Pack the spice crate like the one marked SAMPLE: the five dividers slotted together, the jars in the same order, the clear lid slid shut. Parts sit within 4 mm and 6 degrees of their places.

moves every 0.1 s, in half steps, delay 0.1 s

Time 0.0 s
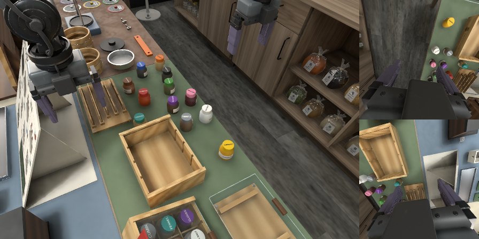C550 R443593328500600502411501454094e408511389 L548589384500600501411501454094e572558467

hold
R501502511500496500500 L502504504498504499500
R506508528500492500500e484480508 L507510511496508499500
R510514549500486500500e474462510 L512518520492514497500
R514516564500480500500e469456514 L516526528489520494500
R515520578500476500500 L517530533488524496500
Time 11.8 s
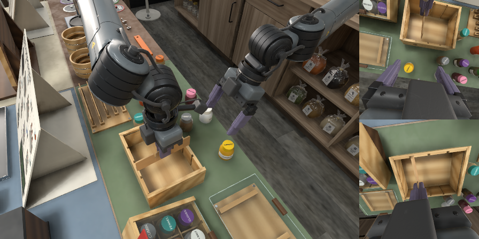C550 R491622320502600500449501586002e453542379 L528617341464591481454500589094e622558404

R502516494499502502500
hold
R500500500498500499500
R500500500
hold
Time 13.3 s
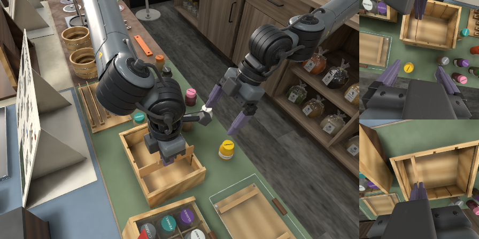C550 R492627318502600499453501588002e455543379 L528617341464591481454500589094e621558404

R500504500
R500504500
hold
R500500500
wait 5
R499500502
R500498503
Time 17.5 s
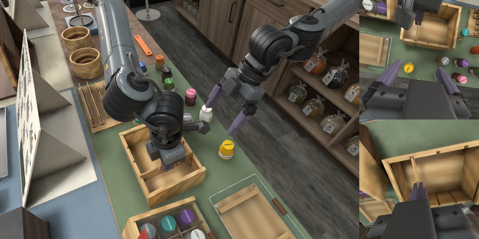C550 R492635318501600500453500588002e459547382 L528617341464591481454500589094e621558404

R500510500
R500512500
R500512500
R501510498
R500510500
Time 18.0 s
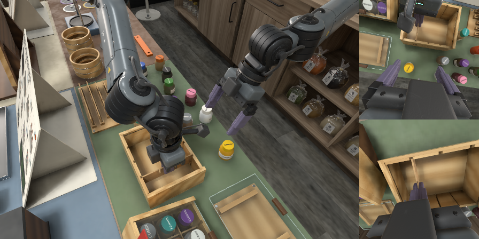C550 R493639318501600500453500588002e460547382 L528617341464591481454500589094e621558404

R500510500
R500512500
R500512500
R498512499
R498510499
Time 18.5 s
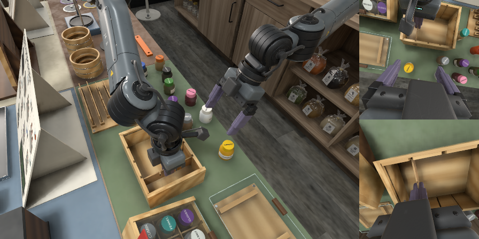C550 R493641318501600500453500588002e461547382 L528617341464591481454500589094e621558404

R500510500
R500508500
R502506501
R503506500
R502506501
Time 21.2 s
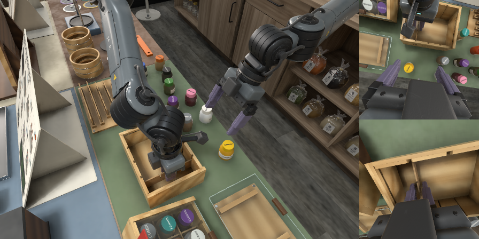C550 R493645318501600500453500588019e462547381 L528617341464591481454500589094e621558404

R502460501
R500440500
R498430503500498500500
R485438519500490500500
R471454538500478500500
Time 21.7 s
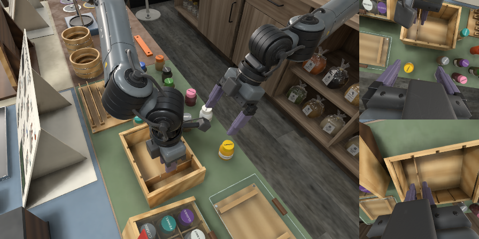C550 R492631319502600499451501587019e459548384 L528617341463591481454500589094e621558404

R458476551500470500500e451504533
R454494556501466498500
R453500560503464500500
R455500561502464501500
R455502561500466500500
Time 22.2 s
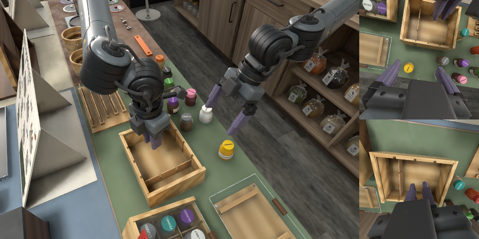C550 R479626335501600500425501566019e444549397 L528617341463591481454500589094e621558404

R455502561500466500500e439484546
R455502558502466501500e430468534
R455502558500466500500e428460530
R455502558501464498500
R455500561501464498500
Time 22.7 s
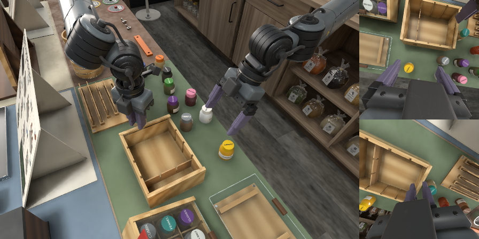C550 R468627349501600500409501541019e429543406 L528617341464591481454500589094e621558404

R456500560500466500500
R453502557500466500500
R454504556500466500500
R455502558500466500500
R458500561500466500500
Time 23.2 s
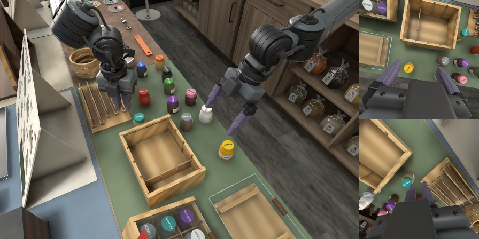C550 R456627364501600501400501509019e416535421 L528617341463591481454500589094e621558404

R455500561500466500500
R456502560500466500500
R457500558500466500500
R457500558500464500500
R459504557500466500500
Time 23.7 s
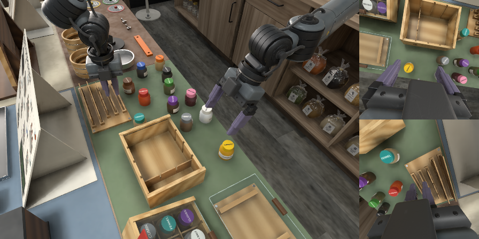C550 R444627380501600501403501476019e407523434 L528617341463591481454500589094e621558404

R460522552500468500500
R467544543500472500500
R479562527500484500500
R494566508
R502554501
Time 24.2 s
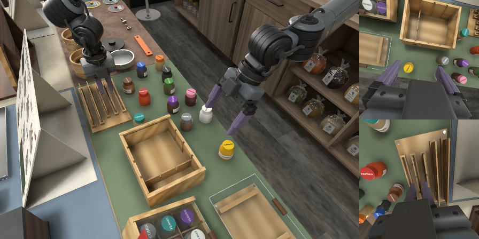C550 R436638391500600501411501454019e405518441 L528617341464591481454500589094e621558404

R501538498
R498520499
hold
hold
R499500502500500500481
hold
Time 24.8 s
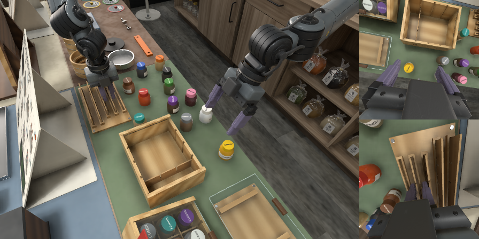C550 R436645391500600501411501455019e408523439 L528617341464591481454500589094e621558404

hold
hold
hold
hold
hold
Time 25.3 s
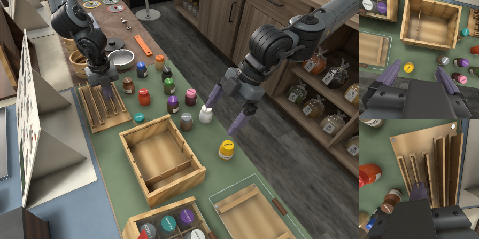C550 R436645391501600501411501454002e408523440 L528617341464591481454500589094e621558404

hold
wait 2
R498480499
R498458499
R499436502
R506424499
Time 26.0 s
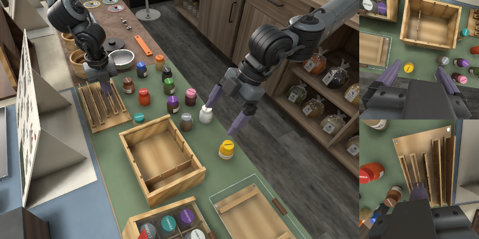C550 R436637391500600501411501455002e405518441 L528617341463591481454500589094e621558404

R511422489502508501500
R520432475502518501500
R531458461501526498500
R538486454501532498500
R542498449500534500500
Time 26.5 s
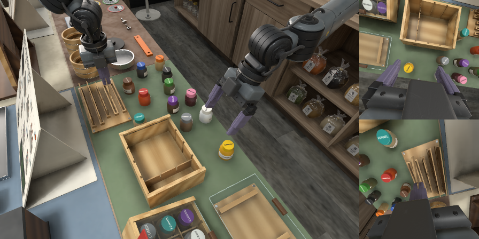C550 R441622385500600502405501469002e403514440 L527617341464591481454500589094e621558404

R540500448500536500500
R539502449500536500500
R539502449500534500500
R542502449500534500500
R543500448502536501500
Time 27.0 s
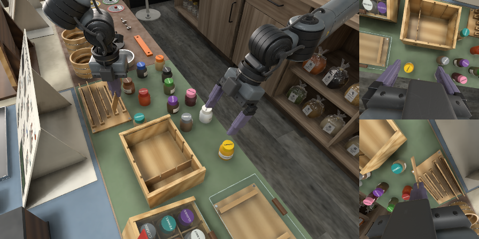C550 R452623372501600501400501502002e410528430 L528617341464591481454500589094e622558404

R542500446500536500500
R539502447499534502500e533528447
R536500450500534500500e525516438
R538498448500536500500e519506434
R539498449500536500500e523504434
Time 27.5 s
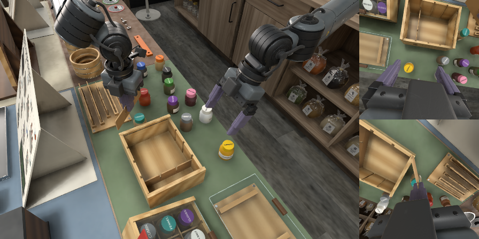C550 R463623358501600501406501535002e419537415 L528617341464591481454501589094e622558404

R540496448500534500500
R540498448500534500500e531506441
R541500451500536500500
R540498448500536500500e539506449
R542498449500534500500
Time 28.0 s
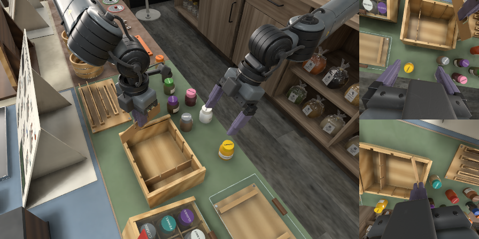C550 R475622343501600501426500567002e429539395 L528617341464591481454500589094e622558404

R540500448499534502500
R538500451497534500500
R534502456498532499500e545514472
R528506464500526500500e553526488
R517514478500516500500e546528503
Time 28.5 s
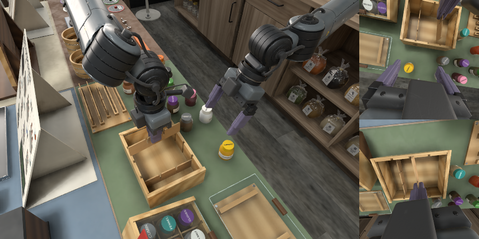C550 R484623332501600500448501585002e440541387 L528617341464591481454500589094e622558404

R509522492500508500500
R502516497
hold
hold
hold
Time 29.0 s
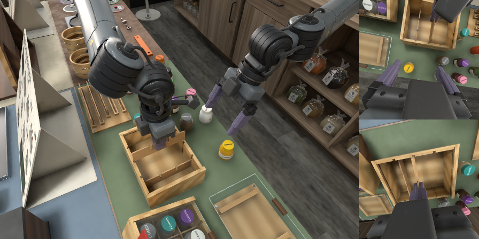C550 R487626330501600500452501588002e446545387 L528617341464591481454500589094e621558404

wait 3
R500502500500502500500
hold
R500504500
R498506499
hold
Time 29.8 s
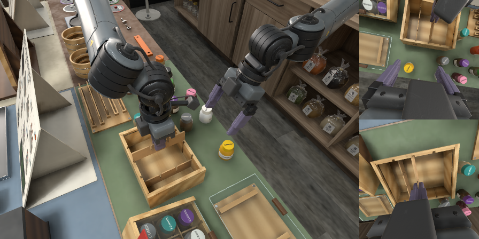C550 R486627329501600500453501588002e446545387 L528617341464591481454500589094e621558404

R500504500
hold
R502504501
hold
R500504500
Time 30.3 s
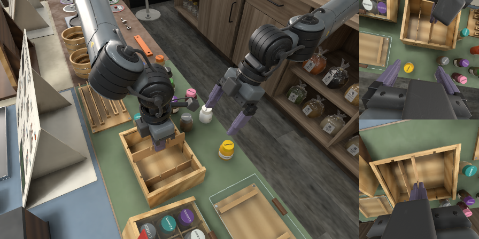C550 R487628330501600500453501588002e446545388 L528617341464591481454500589094e621558404

R500504500
R500506500
R500506500
R500506500
R499506502
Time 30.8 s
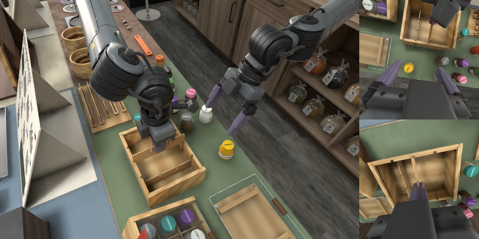C550 R486629329501600500453501588002e447546388 L528617341464591481454500589094e621558404

R499506502
R500504500
R500504500
R500504500
hold
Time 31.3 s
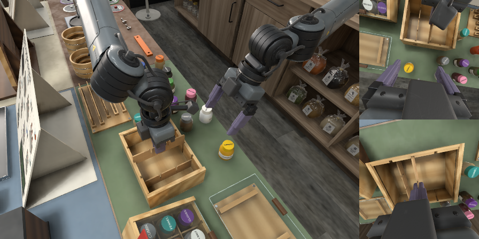C550 R486631329501600500453501588002e447546388 L528617341464591481454500589094e621558404

R500502500
R499502502
R500504500
R500506500
R500506500
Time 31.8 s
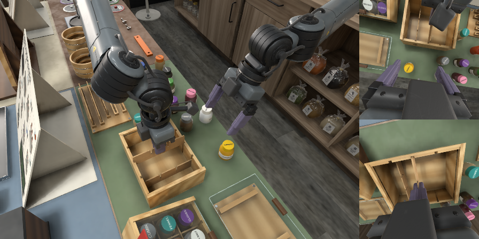C550 R486632330501600500453501588002e447546388 L528617341464591481454500589094e621558404

R498508499e505506506
R500510497
R501510498e508508509
R501510498
R502510501e507508511
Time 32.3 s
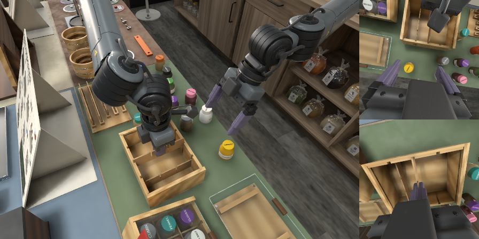C550 R486634329501600500453501588002e449548389 L528617341464591481454500589094e621558404

R500510500
R499512502e507508511
R498512499
R499512502
R500510500
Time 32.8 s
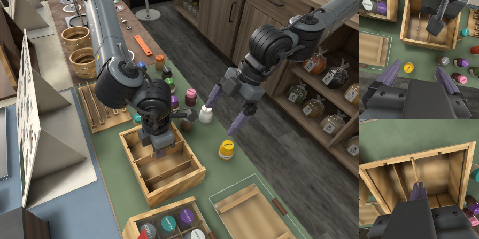C550 R486637329501600500453501588002e450549391 L528617341464591481454500589094e622557404

R500510500
R500512500
R500512500
R500510500
R500510500
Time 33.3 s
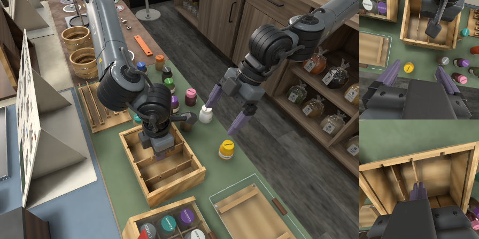C550 R486640329501600500453501588002e451549391 L528617341464591481454500589094e622557404

R500510500
R500510500
R500510500
R502510501
R502508501
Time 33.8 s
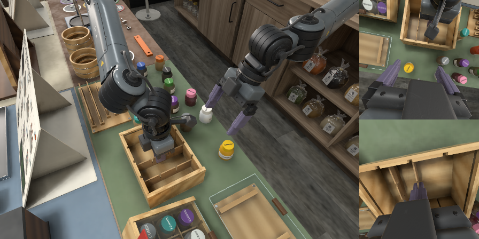C550 R486643329501600500453501588002e451549391 L528617341464591481454500589094e622557404

R500506500
R500504500
R500502500
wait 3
R500502500
R500504500
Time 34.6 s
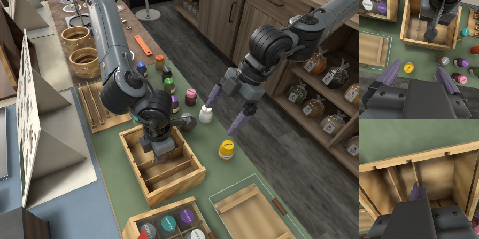C550 R486644330501600500453501588002e452549391 L528617341464591481454500589094e622557404

hold
R500500500
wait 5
R498500499500500500517
hold
hold
hold
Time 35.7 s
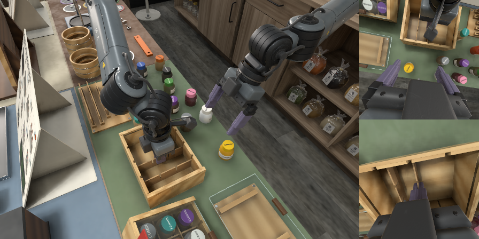C550 R486645329501600500453501588002e452549391 L528617341464591481454500589094e622557404

hold
hold
hold
hold
R500482500
R503460500
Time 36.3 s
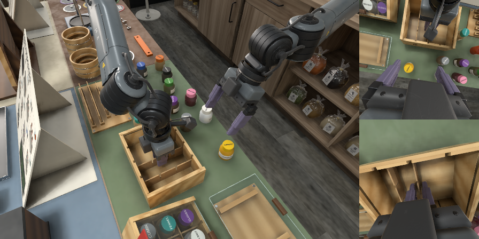C550 R486645329501600500453501588019e452549391 L528617341464591481454500589094e622557404

R504440501
R502428504500498500500e503510515
R484436518500488500500
R466454534500476500500
R454476546502468501500e452490529
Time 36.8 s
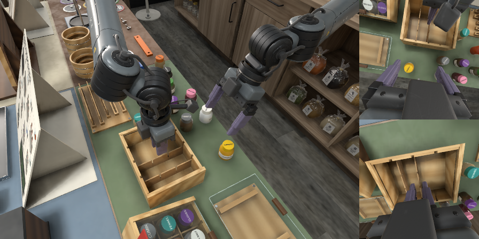C550 R486629331502600499450502586019e450551394 L528617341464591481454500589094e621558404

R455496548502466501500
R458504548503466500500
R460502548501466498500
R457500545500466500500e441476533
R456502547500466500500e432462526
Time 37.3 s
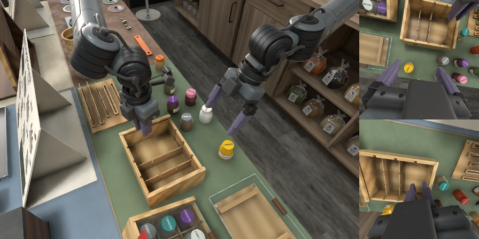C550 R474626343502600500425501566019e437548405 L528617341463591481454500589094e621557404

R453502547500466500500
R456502550500466500500
R459502549501466498500
R457502545501466498500
R456502547500464500500
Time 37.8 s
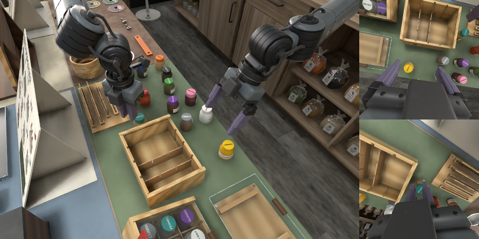C550 R461627356502600501408501539019e422540415 L528617341463591481454500589094e621557404

R458502548500464500500
R458500548500466500500
R456500547500466500500
R458502548500466500500
R459504547500466500500
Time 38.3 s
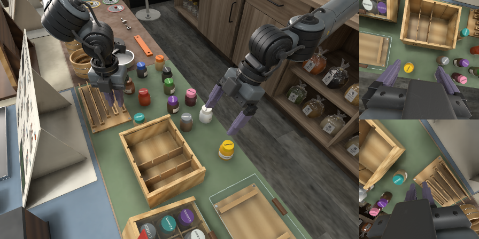C550 R449627368501600501400501505019e412531427 L528617341463591481454500589094e621557404

R457504545500466500500
R456502544500466500500
R454500546500466500500
R454502546500466500500
R458522544500468500500
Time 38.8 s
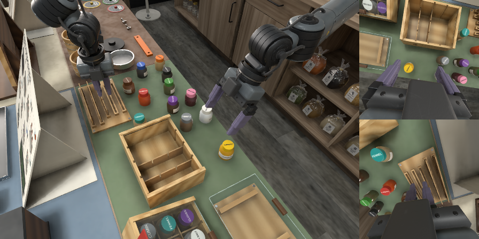C550 R438627380501600502404501473019e405519436 L528617341463591481454500589094e621557404

R465544539500474500500
R482560524500484500500
R495566506
R500556500
R502538501
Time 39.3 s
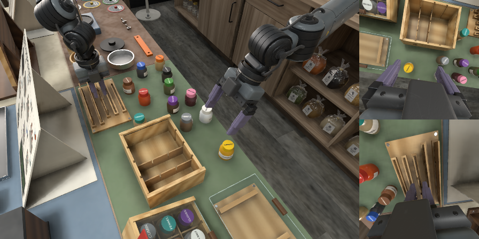C550 R430640388501600502411501454019e406520439 L528617341464591481454500589094e622557404

R499518502
hold
hold
hold
hold
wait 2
